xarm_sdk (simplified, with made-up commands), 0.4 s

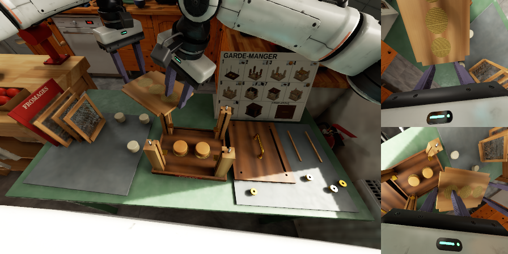R 467 86 258, 19 26 -95, 55 77 32, 45. L 587 258 239, 0 0 -100, -82 58 0, 61. Base. Head 6 53. Camera 144 8 545, 60 6 -80, 10 -99 0
right.set_servo_cartesian([467.1, 86.2, 258.0, 161.4, 0.1, 144.4])
right.set_gripper_position(299)
left.set_servo_cartesian([587.1, 258.2, 238.5, 179.9, 0.0, -125.1])
left.set_gripper_position(405)
base.move(0.0, 0.0, 0.0)
head.move(5.7, 52.7)

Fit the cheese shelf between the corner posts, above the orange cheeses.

right.set_servo_cartesian([456.7, 51.2, 258.7, 159.3, -0.2, 153.4])
right.set_gripper_position(286)
left.set_servo_cartesian([544.3, 223.9, 240.3, 179.8, -1.1, -116.2])
left.set_gripper_position(404)
